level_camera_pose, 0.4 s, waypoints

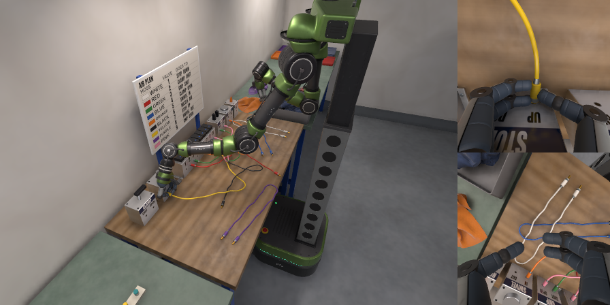R 192 767 1517, 17 98 3, 19 0 -98, 26, tips 0 -22 129, 12 21 130, -12 21 130. L -315 931 856, -1 100 1, -46 0 -89, 6, tips 0 13 127, 12 -10 133, -12 -10 129. Base. Camera 969, -2 62 78, 100 3 0
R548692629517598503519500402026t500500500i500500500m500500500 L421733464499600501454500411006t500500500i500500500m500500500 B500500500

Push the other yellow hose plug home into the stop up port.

R547692630518598503519499402026 L425733462500600500454500411013t500504500i500496500m500496500 B501500498
